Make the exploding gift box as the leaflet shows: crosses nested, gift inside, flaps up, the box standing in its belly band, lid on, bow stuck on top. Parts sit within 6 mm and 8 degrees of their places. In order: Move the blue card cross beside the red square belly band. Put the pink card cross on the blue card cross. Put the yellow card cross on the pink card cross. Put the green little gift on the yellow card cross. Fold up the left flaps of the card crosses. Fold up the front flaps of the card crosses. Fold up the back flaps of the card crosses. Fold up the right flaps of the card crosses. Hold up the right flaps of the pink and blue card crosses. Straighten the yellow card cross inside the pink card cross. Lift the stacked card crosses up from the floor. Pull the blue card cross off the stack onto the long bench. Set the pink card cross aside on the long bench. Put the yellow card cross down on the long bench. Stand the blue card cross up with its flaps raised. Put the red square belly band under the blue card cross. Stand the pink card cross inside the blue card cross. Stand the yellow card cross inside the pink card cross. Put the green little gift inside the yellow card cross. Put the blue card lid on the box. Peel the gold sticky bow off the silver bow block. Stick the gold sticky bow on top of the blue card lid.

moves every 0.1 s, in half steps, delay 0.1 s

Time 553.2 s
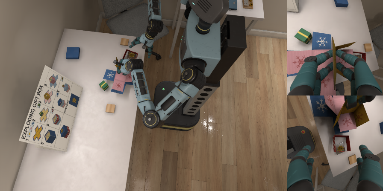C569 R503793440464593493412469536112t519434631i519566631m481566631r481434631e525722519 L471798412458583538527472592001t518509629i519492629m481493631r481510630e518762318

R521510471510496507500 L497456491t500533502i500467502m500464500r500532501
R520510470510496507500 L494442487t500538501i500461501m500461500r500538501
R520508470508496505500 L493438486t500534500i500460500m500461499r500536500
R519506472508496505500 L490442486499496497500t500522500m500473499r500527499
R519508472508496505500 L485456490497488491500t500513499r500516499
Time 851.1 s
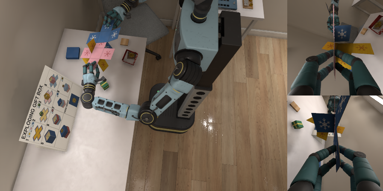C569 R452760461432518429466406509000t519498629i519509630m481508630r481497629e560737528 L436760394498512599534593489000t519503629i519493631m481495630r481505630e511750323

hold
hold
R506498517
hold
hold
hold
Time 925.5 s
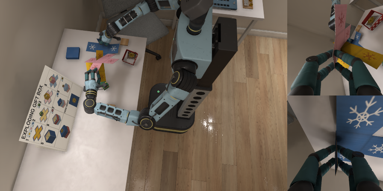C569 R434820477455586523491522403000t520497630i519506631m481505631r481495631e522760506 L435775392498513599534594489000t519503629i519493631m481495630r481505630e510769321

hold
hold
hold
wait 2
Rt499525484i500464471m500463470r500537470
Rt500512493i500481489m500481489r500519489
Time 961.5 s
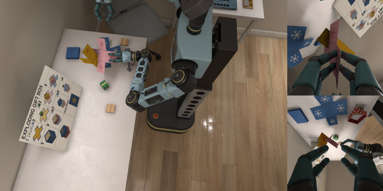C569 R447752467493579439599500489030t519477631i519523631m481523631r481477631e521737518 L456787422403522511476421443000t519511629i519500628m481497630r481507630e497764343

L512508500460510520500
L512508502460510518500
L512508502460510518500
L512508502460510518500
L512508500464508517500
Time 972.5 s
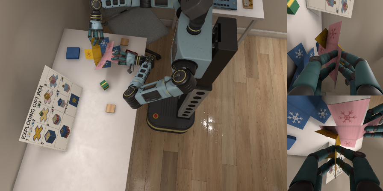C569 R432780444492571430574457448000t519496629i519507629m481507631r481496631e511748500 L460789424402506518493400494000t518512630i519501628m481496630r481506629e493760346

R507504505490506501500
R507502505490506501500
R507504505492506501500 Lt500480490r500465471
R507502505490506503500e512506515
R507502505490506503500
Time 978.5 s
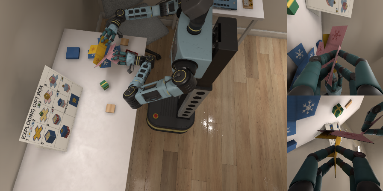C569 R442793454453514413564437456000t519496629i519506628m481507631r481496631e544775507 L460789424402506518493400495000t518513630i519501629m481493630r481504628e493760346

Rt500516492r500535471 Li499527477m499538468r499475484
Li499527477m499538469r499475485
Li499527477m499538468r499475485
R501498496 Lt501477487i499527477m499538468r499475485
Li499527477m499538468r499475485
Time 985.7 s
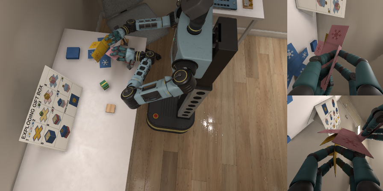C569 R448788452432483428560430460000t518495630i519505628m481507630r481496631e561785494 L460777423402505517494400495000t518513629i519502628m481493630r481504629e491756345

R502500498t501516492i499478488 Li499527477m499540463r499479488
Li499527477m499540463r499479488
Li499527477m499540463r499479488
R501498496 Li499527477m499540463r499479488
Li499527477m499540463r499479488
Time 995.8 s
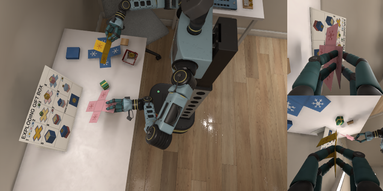C569 R454779452460538417585480450000t518496630i519506629m481507630r481497630e550769516 L456790342400503493497400500000t519512628i519501628m481498629r481508631e521738292

R513496492531486504500i499476485m499466474r499535469 L501532401499492496500
R513496490533484504500t501518490i499476485 L501532401500492498500
R511498490533484504500 L501532403498492498500
R511498490533484504500 L501532403498492498500
R513498488533484504500 L501532407499492496500
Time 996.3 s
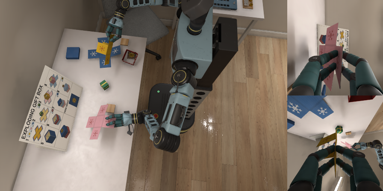C569 R456779450467555423590493457000t519496630i519506629m481507630r481497630e545764519 L456797322401504488496400500000t519512628i519501628m481498629r481508631e529734288

R516500484531486508500 L504528429498494488500
R519506475532488510500 L510526452497494478500
R520512467530490514500 L513522476496496470500m500533471r500465474
R521518461529492518500 L516520488495498466500
R523522459527492521500 L518520496497500464500
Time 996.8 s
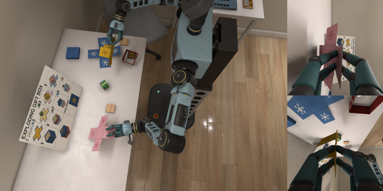C569 R459781445469570435593508465000t519496630i519506629m481507630r481497630e540761519 L457803309403516484484401502000t519512628i519501628m481498629r481508631e534731286

R524522456527492523500 L518520500497500464500
R524522456527492523500 L516518502497500464500
R524522456529494520500 L516518502495500464500
R522524457529494520500 L518518502495500464500
R522522457529494520500 L518518502497500464500
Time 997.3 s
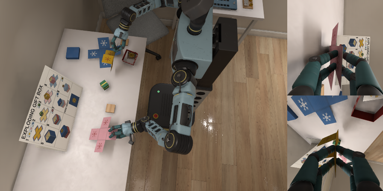C569 R463786436462576448592528474000t519496630i519506629m481507630r481497630e539763517 L460808309410539483459409504000t519512628i519501628m481498628r481508631e540726284

R522520455527492523500t500518489i500475484 L518518500497500464500
R524520454527492523500 L518518500497500464500
R524522454527492523500 L514518500495502464500i500525481m500532473r500464473
R524524454527494521500 L510520503495502464500
R524526454527494521500 L506520503495500464500
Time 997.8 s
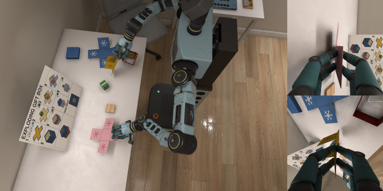C569 R467791427452579461587547486000t519496630i519506630m481507630r481497630e535766511 L464813309422561482438422507000t519511628i519501628m481498628r481508631e543723283

R524524454527494521500 L502520502497500464500
R524524454529492522500 L502520502497500464500
R524524456529492522500 L502520502497500464500
R525526458529494522500 L503520504497500464500
R527528460527494521500 L502520502495500464500t499480490m500532474r500464472
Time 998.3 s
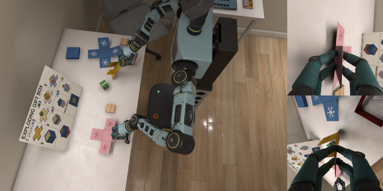C569 R471796418442577475579561501000t519496630i519506630m481507630r481497630e531770503 L464818309440578480420440509000t519511628i519501628m481498628r481508631e541724284

R526534470522494513500 L502520502495500464500
R528540480515496504500 L502520502495500464500
R531550492509498495500 L500516502497500464500
R532556500505500489500 L498512502497500464500
R531562504502500486500 L496506503497500464500r500463471
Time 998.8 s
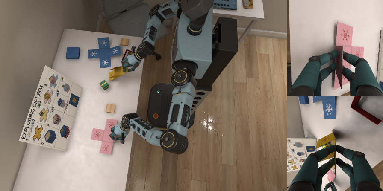C569 R476804412438577483576564511000t519496630i519506630m481507630r481497630e530774496 L464822308461589478408463510000t518511629i519501628m481498628r481508631e535726285

R525562505502500482500t499517489i500474483m500467475r500535470 L494502503495500464500
R521562505503500475500 L492498503495500464500
R515558504504498469500 L490496503495500464500
R510554503505498465500 L488496504495500462500e444510522
R506546503505500465500 L488496504495500462500m500531475r500463470
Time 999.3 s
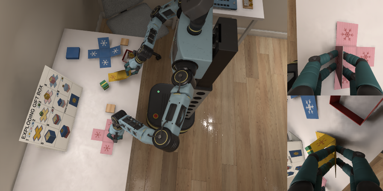C569 R481817413451586485585551513000t519496630i519506629m481507630r481497630e532775495 L463823309485596475401487511000t518511629i519501628m481498628r481508631e527729287

R500530500505500465500 L488496504495500464500
R496516501505500465500 L490496503495500464500
R492504499505500465500 L490496503495500464500
R492500499505500465500 L488496504495500464500
R492496497506500467500 L491496505498500468500
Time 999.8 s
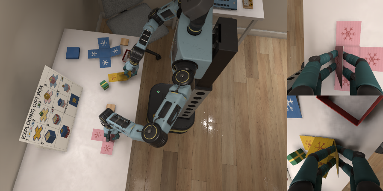C569 R481823413473596488595528514000t518496629i519507630m481507630r481497630e528775490 L461823309510596472402514511000t518511629i519501628m481498628r481508631e516732293

R494496499504500469500 L493498505498500472500
R494496499503500477500t500516491i500472481r500534471 L495498505497500478500
R496498501502500484500 L496498503498500484500
hold
Lt501480489m500531476r500463469
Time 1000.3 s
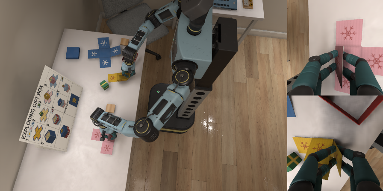C569 R479822413491599490598511515000t518497629i519507630m481508630r481498629e523773485 L460823309527592471406531511000t518511629i519501628m481498628r481508631e508735299

hold
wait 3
Rt500515492i500471480r500533472 L503500504
Lm500530477r500462468
hold
L500498502
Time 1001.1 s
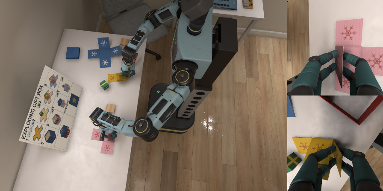C569 R479822413492599490598510515000t518497629i519507630m481508630r481498629e523773484 L460823310527592471406532511000t519511629i519501628m481498628r481508631e507735300

hold
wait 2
R504502501500500502500 L504498501499500508500
R506502501499500508500 L508498501500500516500
R508502501498500514500 L512498498502500526500
R510502503498500518500i500471479r500533473 L514498498505500534500
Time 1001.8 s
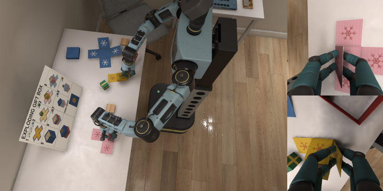C569 R479823413489599490598512515000t518497629i519507630m481508630r481498629e523773485 L460823309523593471404527511000t519511629i519501628m481498628r481508631e508734299

R512502502497500523500 L516500500505500540500m500530478r500462467
R512502502497500525500e525512519 L516500500506500542500
R510502503495500525500 L518500502506500544500
R508502503495500525500 L518500502506500544500
R508502503495500525500 L518500500506500544500
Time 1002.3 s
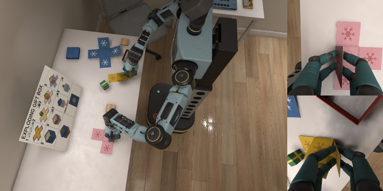C569 R481823413473596488595528514000t518496629i519507630m481508630r481498629e527775489 L462823309496596474401499511000t519511629i519501628m481498629r481508631e520731291

R510502503495500525500 L518500500506500542500
R510502503495500525500t501515492r500532474 L516502500504500542500
R512502502497500525500 L516502500506500542500
R510502503497500523500 L514502502505500540500
R510502501497500521500 L514502500505500534500
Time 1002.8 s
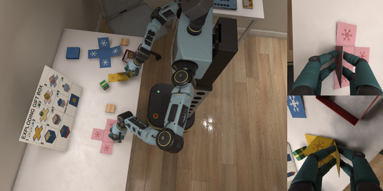C569 R482823413457589486588545513000t519496629i519507630m481508630r481498629e532776493 L464823309467592477406469510000t519511629i519501628m481498629r481508630e531728286

R506502503498500516500 L512500502504500526500
R504502501498500512500t500515492i500470478 L508500503503500520500
hold
R502500502 Lr500462466
hold
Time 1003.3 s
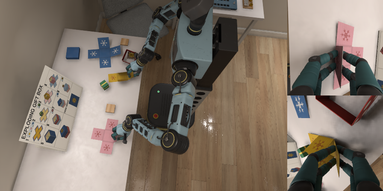C569 R483824413449584484584553513000t519496629i519507630m481508630r481498629e535777495 L466824309453586479412454509000t519511629i519501628m481497629r481507630e536726285

hold
hold
hold
R503500504
R503500506m500465474r500532475
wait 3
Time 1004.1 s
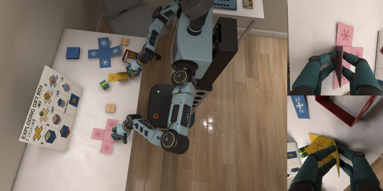C569 R483824414449584484584553513000t519496629i519507630m481508630r481498629e535777495 L466824309453586479412454509000t519511629i519501628m481497629r481507630e536726285

Rt500512494i500475483m500471481r500526482 Lt500484492i500521486m500525483r500467474
Rt500505498i500490495m500488494r500511494 Lt500494498i500508496m500510495r500486493
Rt500499500i500501500m500501500r500499500 Lt500501500i500499500m500499500r500501500
Rt500497500i500503500m500503500r500497500 Lt500503500i500497500m500497500r500503500
Rt500495500i500504500m500504500r500495500 Lt500504500i500496500m500495500r500504500
Rt500486501i500512500m500512500r500484500 Lt500511501i500481501m500483501r500512500
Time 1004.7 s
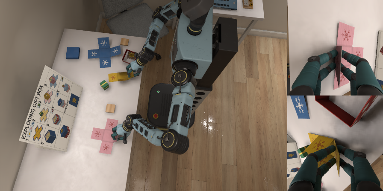C569 R483824414449584484584553513000t519494630i519510630m481511631r481495630e535777495 L466824309453586479412454509000t519514629i519498629m481495629r481511631e536726285

Rt500487501r500484501 Lt500511501i500480502m500483501r500512500
Rt500491501i500507501m500506500r500489501 Lt500505501i500485501m500488501r500509500
Lt500499501i500493501
Lt500498501r500501500
hold
Li500499500
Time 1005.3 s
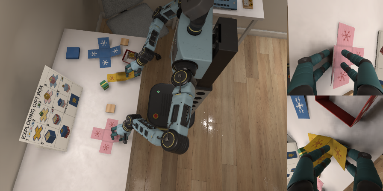C569 R483824414449584484584553513023t519480631i519520631m481520631r481480631e535777495 L466824309453586479412454509027t519522631i519478631m481479631r481522631e536726285

hold
Li500499500
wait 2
R506490503 L508488503
R513480506 L515476506
R523464509 L523460509
R532452512 L530450512
R534444514 L534442515
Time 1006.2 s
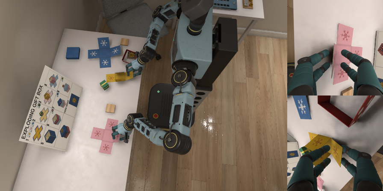C569 R485820414449584484584553513023t519480631i519520631m481520631r481480631e535777496 L468820310453586479412454509028t519522631i519478631m481479631r481522631e539725284

R530442516500498500500 L533440518500502502500
R515442520502490498500 L525440523500508502500
R500442526502480498500 L515440524501516504500
R486440532502470498500 L502444530503524504500e542484500
R481442535501466496500 L492446533503532506500
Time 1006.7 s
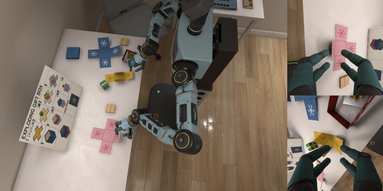C569 R489808418450585481583553518023t519480631i519520631m481520631r481480631e535774501 L473808314451585482413453514028t519522631i519478631m481479631r481522631e548719283

R479442537501464496500 L485448536503536508500
R477442537501464496500 L483448535503538508500
R477442537502464498500 L481450535503538508500
R477442539502464498500 L483452535503538508500
R477442539502464498500 L481452535503538508500
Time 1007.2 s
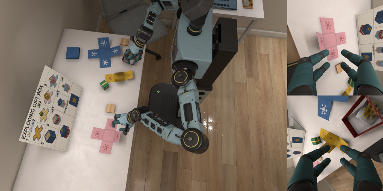C569 R484797425459586471577550540023t519480631i519520631m481520631r481480631e532764512 L469797321445583497421449534028t519522631i519478631m481479631r481522631e555716284

R477444539501464496500 L482450533503538508500
R479448535501468496500 L484454530505534507500
R482452531501472496500 L485460526505530507500
R487462524500478498500 L489468522503524506500e508498499
R490474517500484498500e501482508 L490476515503518504500
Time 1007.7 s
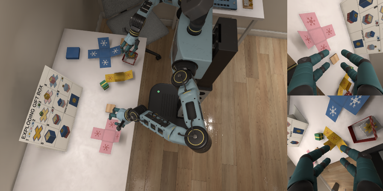C569 R480786432469588463567548557023t519480631i519520631m481520631r481480631e531754519 L466788327442580512434444551028t519522631i519478631m481479631r481522631e557713284

R495486509500490500500
hold
L500496502500502502500
L502498502
hold
hold
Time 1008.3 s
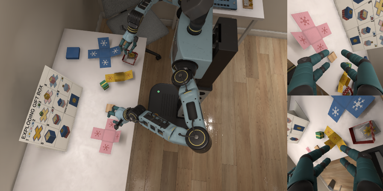C569 R479784433471588462563548561023t519480631i519520631m481520631r481480631e531751520 L464786329442579517438443554028t519522631i519478631m481479631r481522631e558713284

B502496500
B509486500
B518473500
R498502512 B525463500
B527460500
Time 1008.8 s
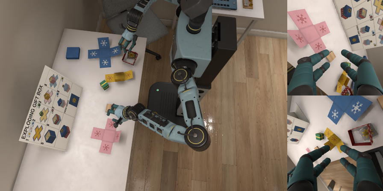C569 R477783438471588462563547561023t519480631i519520631m481520631r481480631e529751526 L463786333441579517438442554028t519522631i519478631m481479631r481522631e555713290

B524463500
B517474500
B508488500
hold
hold
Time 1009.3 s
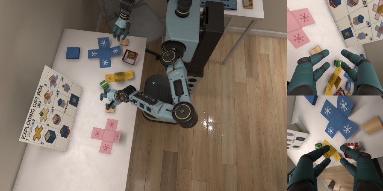C569 R467784458471587461564548560023t519480631i519520631m481520631r481480631e520751543 L453786353442580516438443555028t519522631i519478631m481479631r481522631e547713307

hold
hold
hold
hold
hold
